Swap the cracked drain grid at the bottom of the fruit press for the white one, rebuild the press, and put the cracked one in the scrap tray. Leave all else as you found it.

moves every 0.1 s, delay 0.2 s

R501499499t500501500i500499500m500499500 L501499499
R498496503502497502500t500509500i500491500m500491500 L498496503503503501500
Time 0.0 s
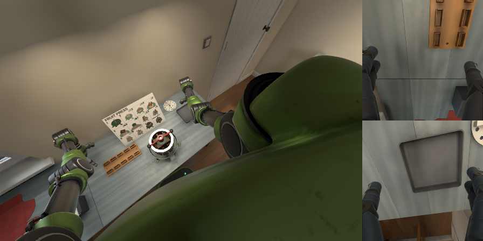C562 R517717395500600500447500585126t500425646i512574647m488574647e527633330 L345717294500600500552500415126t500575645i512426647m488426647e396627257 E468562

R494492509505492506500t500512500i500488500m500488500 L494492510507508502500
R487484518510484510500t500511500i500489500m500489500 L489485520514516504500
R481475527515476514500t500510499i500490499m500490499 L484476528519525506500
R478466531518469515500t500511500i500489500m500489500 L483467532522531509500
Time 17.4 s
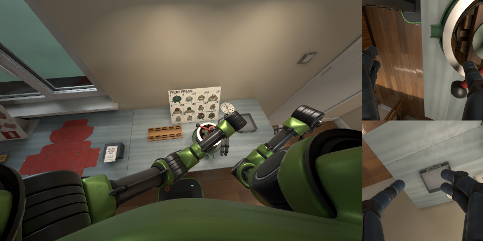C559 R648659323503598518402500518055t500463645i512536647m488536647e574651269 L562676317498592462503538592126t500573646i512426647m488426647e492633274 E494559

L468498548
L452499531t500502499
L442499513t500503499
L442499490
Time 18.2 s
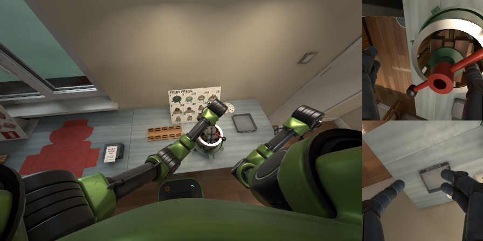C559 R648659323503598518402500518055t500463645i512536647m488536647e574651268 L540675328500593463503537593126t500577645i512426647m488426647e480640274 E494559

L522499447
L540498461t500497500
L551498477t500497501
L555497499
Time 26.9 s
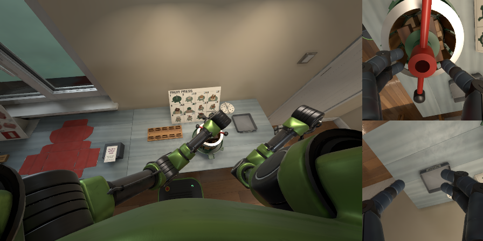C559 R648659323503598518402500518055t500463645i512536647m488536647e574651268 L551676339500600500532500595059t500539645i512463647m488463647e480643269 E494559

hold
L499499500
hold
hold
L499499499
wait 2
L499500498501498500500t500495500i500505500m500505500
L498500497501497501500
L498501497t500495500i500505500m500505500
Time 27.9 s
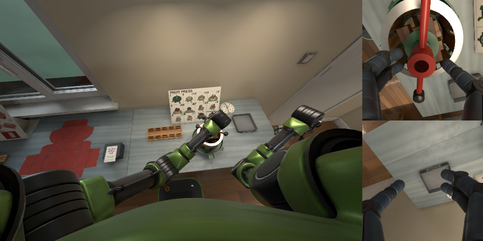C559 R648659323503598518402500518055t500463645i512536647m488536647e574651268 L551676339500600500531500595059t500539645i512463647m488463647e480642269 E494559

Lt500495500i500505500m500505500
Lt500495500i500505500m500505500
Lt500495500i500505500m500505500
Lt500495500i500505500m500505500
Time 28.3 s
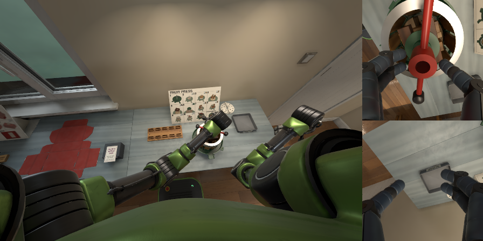C559 R648659323503598518402500518055t500463645i512536647m488536647e574651268 L551676339499600501529500596047t500533645i512468647m488468647e480643269 E494559

Lt500495500i500506500m500506500
Lt500495500i500506500m500506500
Lt500501500i500506500m500506500
Li500501500m500502500
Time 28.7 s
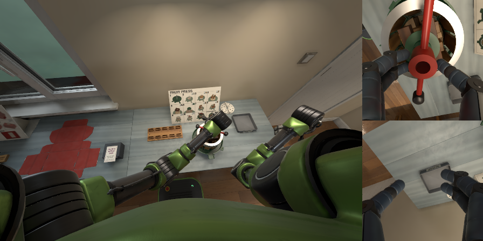C559 R648659323503598518402500518055t500463645i512536647m488536647e574651268 L551676339499600501529500596036t500528646i512475647m488475647e480642269 E494559

L499499499500499500500t500490497i500507498m500507498
L499499499500493499500t500479493i500514495m500513495
L499498499500485499500t500472489i500519493m500519493
L499498499500479500500i500519493
L500497498500476500500t500475490i500520493m500519493
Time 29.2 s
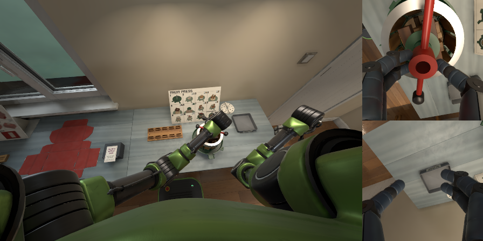C559 R648659323503598518402500518055t500463645i512536647m488536647e574651268 L551676339500600501526500597031t500526645i512477647m488477647e481642269 E494559

L500497498500476500500
L500497498501475500500
L499497498501475500500
L499497498501475500500
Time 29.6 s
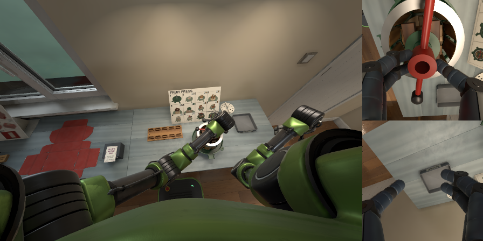C559 R648659323503598518402500518055t500463645i512536647m488536647e574651268 L551676338500600500501500600031t500525644i512477647m488478646e484640270 E494559

L500497498500475500500
L499496498500476500500
L498487498500483500500
L494478498500490500500
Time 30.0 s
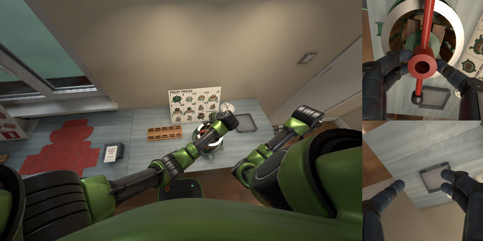C559 R648659323503598518402500518055t500463645i512536647m488536647e574651268 L551676338500600500475500597031t500525644i512477647m488478646e487638271 E494559

L479476497
L462481495
L446493493
L438503491
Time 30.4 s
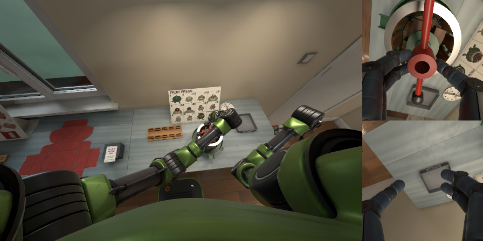C559 R647659323503598518402499518055t500463645i512536647m488536647e574651268 L548671338500600500463500593031t500525644i512477647m488478646e485639271 E494559

L434511490
L433515489
L433517489
L432519489
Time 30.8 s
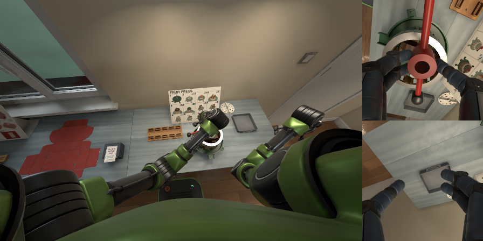C559 R648659323503598518402500518055t500463645i512536647m488536647e574651268 L529672336500600500463500593031t500525644i512477647m488478646e472647265 E494559

L432520488
L432520488
L431520488
L431519489
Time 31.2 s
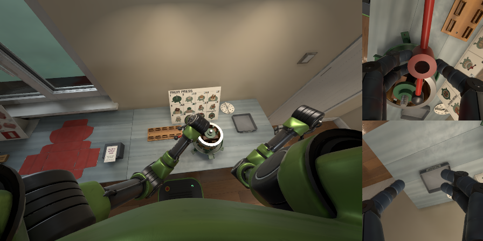C559 R648659323503598518402499518055t500463645i512536647m488536647e574651268 L509679333500600500463500593031t500525644i512477647m488478646e458653256 E494559

L430520489
L431520489
L433523490
L436526490501501500500
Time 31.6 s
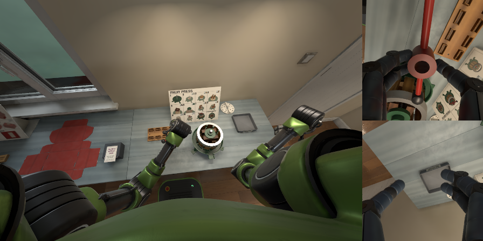C559 R648659323503598518402499518055t500463645i512536647m488536647e575651268 L488685330500600500463500593030t500525644i512477647m488478646e446656244 E494559

L437531490
L438536490
L442542492
L448548493t500476491i500521492m500519493
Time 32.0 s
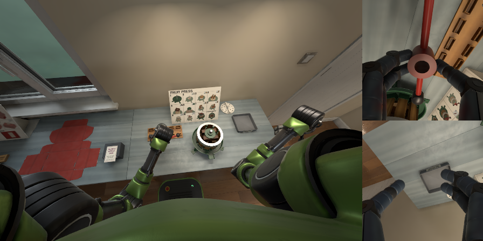C559 R648659323503598518402499518055t500463645i512536647m488536647e575651268 L468694328500600500464500593030t500525644i512477647m488478646e440656232 E494559

L457555495
L466559495
L478558497
L486552497
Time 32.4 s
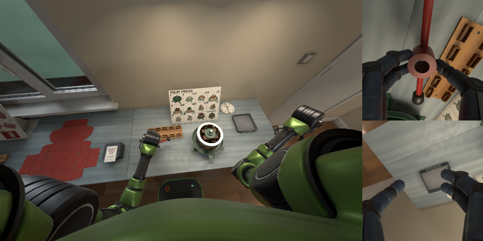C559 R648659323503598518402500518055t500463645i512536647m488536647e575651269 L452710327500600500464500593030t500525644i512477647m488478646e440655225 E494559

L493539498
L497527499
L499514499
hold
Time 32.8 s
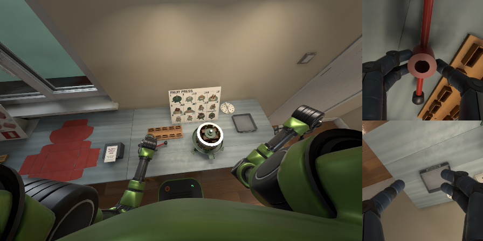C559 R648659323503598518402500518055t500463645i512536647m488536647e575651268 L447726326500600500464500593030t500525644i512477647m488478646e441655225 E494559

hold
hold
hold
L500500499t500488497i500511497m500510497
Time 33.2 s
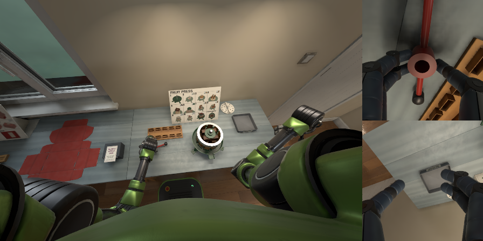C559 R648659323503598518402500518055t500463645i512536647m488536647e575651269 L447728326500600500464500593030t500525644i512477647m488478646e441655226 E494559

Lt500499500i500501500m500501500
L500499499t500501500i500499500m500499500
Lt500502500i500497500m500497500
L499497499t500503500i500496500m500496500
L499495499t500508500i500491500m500490500
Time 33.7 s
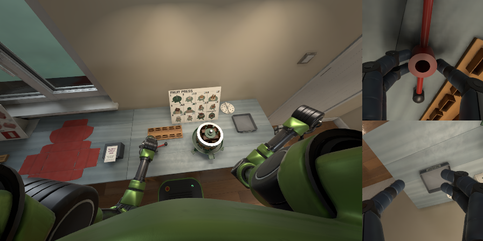C559 R648659323503598518402500518055t500463645i512536647m488536647e575651269 L447729326500600501464499593035t500527645i512474647m488476647e441655226 E494559

L498486499t500513500i500488499m500487499
L498474499t500509501m500489500
L500460500i500495500m500494500
L502453500500501500500i500498500
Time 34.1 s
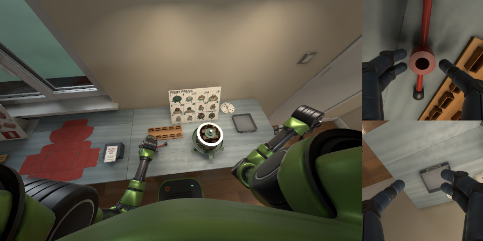C559 R648659323503598518402500518055t500463645i512536647m488536647e575651269 L447725326500600501464499593056t500538645i512464647m488465646e441655225 E494559

L503462500
hold
L500490499
hold
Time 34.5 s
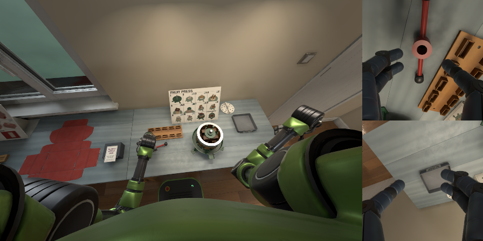C559 R648659323503598518402500518055t500463645i512536647m488536647e575651269 L448713327500600501465499594059t500539646i512462647m488463647e441655224 E494559

hold
hold
L512493498501503500500t500496500i500504500m500504500
L527487497502507501500t500488500i500512500m500512500
L545479496503512501500t500488500i500512500m500512500
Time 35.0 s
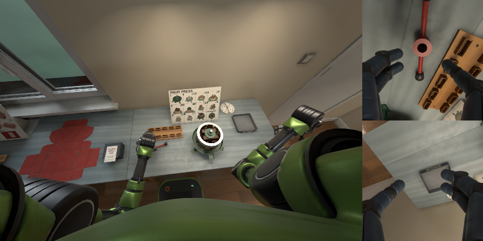C559 R648659323503598518402500518055t500463645i512536647m488536647e575651269 L448712327500600501465499594059t500539646i512462647m488463647e441655224 E494559

L557474496504515501500t500488500i500512500m500511500
L563470495505517501500t500493498i500506499m500506499
L566468494505518500500t500496500i500503500m500503500
L566466493505519500500t500493498i500505499m500505499
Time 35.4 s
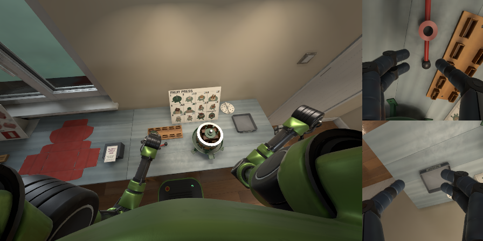C559 R648659323503598518402500518055t500463645i512536647m488536647e575651269 L461706326499600504477496597034t500526646i512475647m488475647e438655225 E494559

L566466493505519500500t500487496i500510497m500510497
L566466493505519499500t500501500i500501500m500501500
L567466493505519499500m500498501
L567467493505519499500m500495502
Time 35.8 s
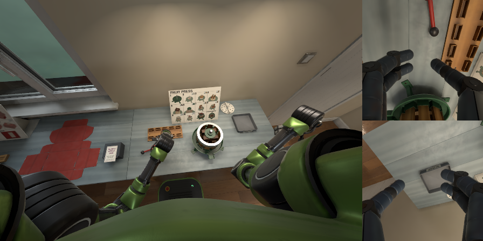C559 R648659323503598518402500518055t500463645i512536647m488536647e575651269 L482696324499599510496490599017t500516643i512482645m488482645e437655230 E494559

L567467494505519499500
L567468495505519498500
L568470495505519498500
L569473495505519498500
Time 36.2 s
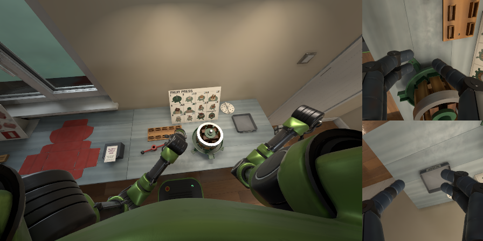C559 R648659323503598518402500518055t500463645i512536647m488536647e575651269 L503686323502599516516484597028t500523645i512478646m488478647e442656238 E494559

L569479495505519498500
L566491495505519497500
L561506494504517497500
L546526494503513497500
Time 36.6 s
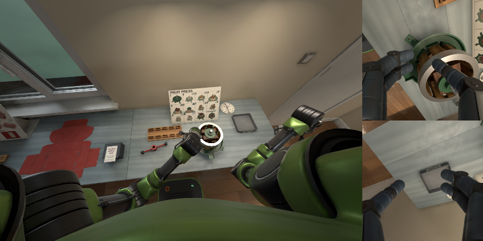C559 R648659323503598518402500518055t500463645i512536647m488536647e575651269 L525678322507598520536479591028t500523645i512478646m488478647e451655245 E494559

L530541495502509498500
L515545497
L506540499
L501526499
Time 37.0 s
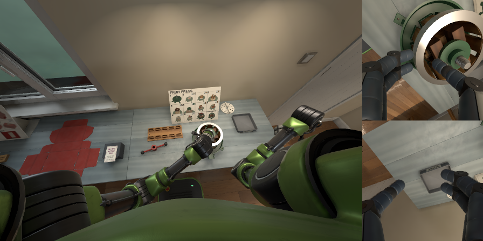C559 R648659323503598518402500518055t500463645i512536647m488536647e574651269 L539686320511597522547475584028t500523645i512478646m488478647e454655246 E494559

L500514499
hold
L499502499
hold
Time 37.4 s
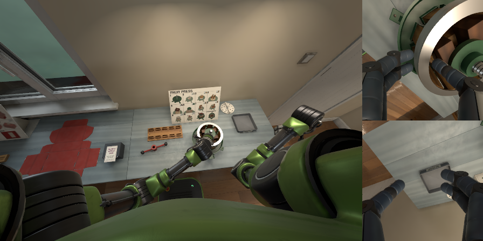C559 R648659323503598518402500518055t500463645i512536647m488536647e575651269 L541694320512597522548475584028t500523645i512478646m488478647e453655246 E494559

hold
hold
hold
L498500499t500496500i500504500m500505500
hold
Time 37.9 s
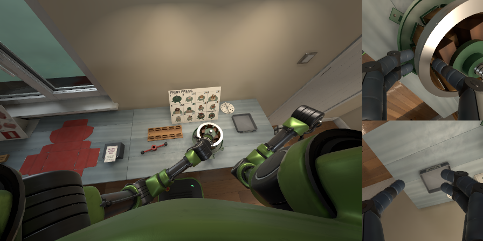C559 R648659323503598518402500518055t500463645i512536647m488536647e574651269 L540694320512597522548475584028t500523645i512478646m488478647e453655246 E494559

L498501499t500496500i500504500m500505500
Lt500496500i500504500m500505500
Lt500496500i500504500m500505500
Lt500496500i500504500m500505500
Lt500501500i500504500m500500499
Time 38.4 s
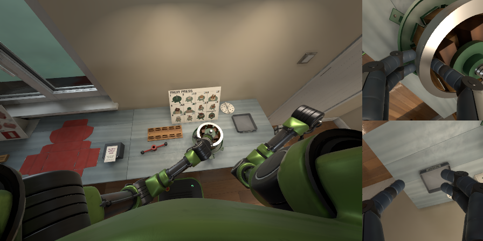C559 R648659323503598518402500518055t500463645i512536647m488536647e574651269 L540695320512597522548475584018t500519645i512483646m488484647e453655246 E494559

Lt500497499i500502499m500504498
Lt500488495i500508497m500511496
Lt500479491i500514494m500517494
L500497499t500478489i500516493m500518493
L500492499t500479490
L500481499
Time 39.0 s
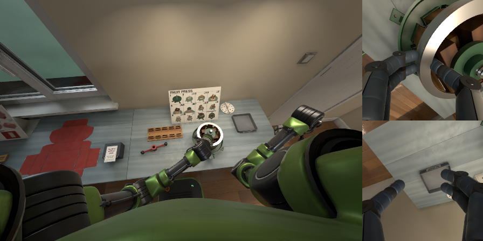C559 R648659323503598518402500518055t500463645i512536647m488536647e574651269 L540695320512597522548475584012t500516645i512486646m488486646e453655246 E494559

L499468499501499499500
L497455499
L491446501501497499500
L475446506501494499500
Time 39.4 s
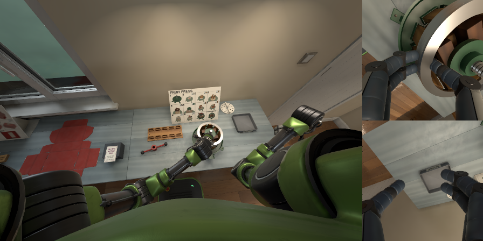C559 R648659323503598518402500518055t500463645i512536647m488536647e574651268 L540690320512597521548476584013t500516645i512486645m488486646e454655246 E494559

L458452513501490499500
L441469518501486500500
L432485521501483500500
L428502522501482500500
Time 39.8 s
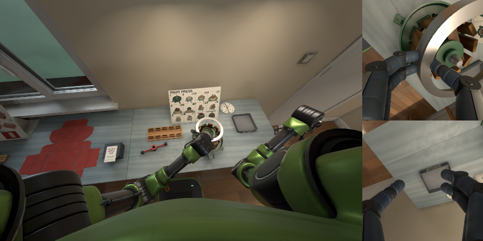C559 R648659323503598518402499518055t500463645i512536647m488536647e574651268 L532674323511597522542475587012t500516645i512487645m488486646e452655247 E494559

L428513522502482500500
L430521521502483500500
L431525521502483500500
L433528521501483500500
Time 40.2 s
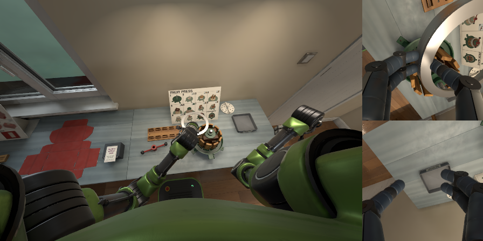C559 R648659323503598518402500518055t500463645i512536647m488536647e575651268 L511675330507597523525475594012t500516645i512487645m488487646e445656242 E494559

L433530522501483500500
L433531521501483501500
L433531521502483501500
L433531520502483501500
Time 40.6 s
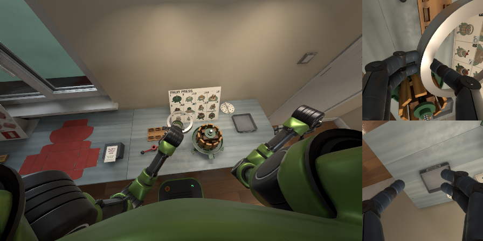C559 R648659323503598518402499518055t500463645i512536647m488536647e575651268 L490684338503597524508476597012t500516645i512487645m488487646e441656236 E494559

L433531521502483501500
L433531520502483501500
L433531520502483501500
L432528521502483500500
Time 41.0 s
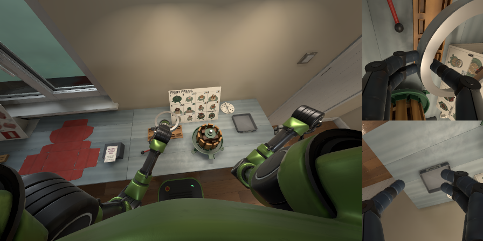C559 R648659323503598518402500518055t500463645i512536647m488536647e575651268 L470694345498597524491476597012t500516645i512487645m488487646e441656234 E494559

L432527522502483500500
L432526522502483501500
L433527522502483501500
L433529521501483501500
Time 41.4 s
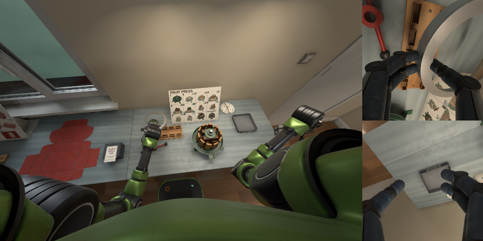C559 R648659323503598518402500518055t500463645i512536647m488536647e575651268 L449703352494597523473476593012t500516645i512487645m488487646e443656237 E494559

L433530521501483501500t500478489i500514495m500516494
L435534521501484501500
L440537521502485501500
L453541516502488501500
